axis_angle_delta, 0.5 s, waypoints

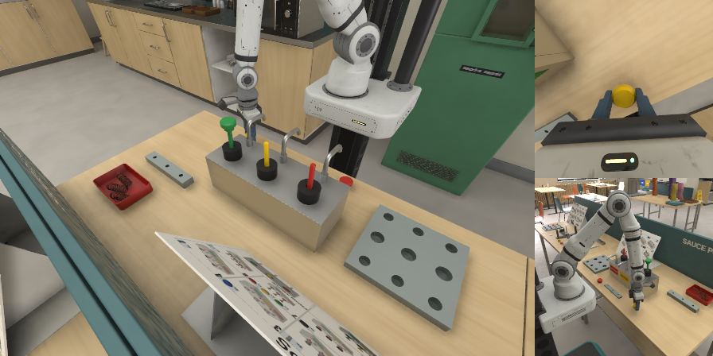R 363 -208 43, 0 0 -100, -43 -90 0, 40. Base. Camera 903 322 556, -55 -46 -70, -63 78 -2

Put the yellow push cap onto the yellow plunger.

position: 2.6 2.6 18.2; rotation: 0.62 0.78 0.01 0.1; gripper: 3.0
